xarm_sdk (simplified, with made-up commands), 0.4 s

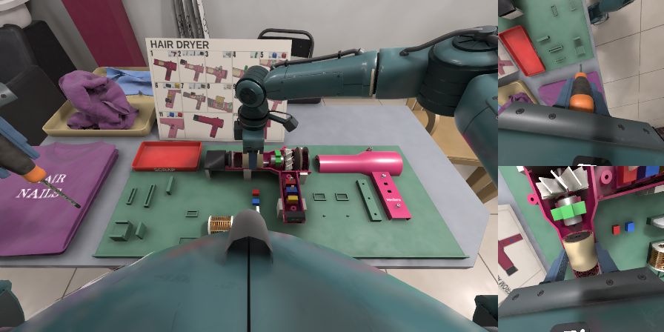R 480 -10 76, 1 0 -100, -100 1 -1, 50. L 295 331 284, 1 0 -100, -86 50 -1, 29. Base. Head 0 52. Camera 105 0 509, 62 0 -78, 0 -100 0
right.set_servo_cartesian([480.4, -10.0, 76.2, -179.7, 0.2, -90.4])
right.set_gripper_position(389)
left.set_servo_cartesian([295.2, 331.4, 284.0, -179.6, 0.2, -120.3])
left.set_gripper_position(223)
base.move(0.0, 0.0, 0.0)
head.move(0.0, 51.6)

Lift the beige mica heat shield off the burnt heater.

right.set_servo_cartesian([459.4, 5.8, 118.5, -179.6, 0.3, -90.4])
right.set_gripper_position(315)
left.set_servo_cartesian([295.1, 331.3, 284.3, -179.6, 0.2, -120.3])
left.set_gripper_position(0)
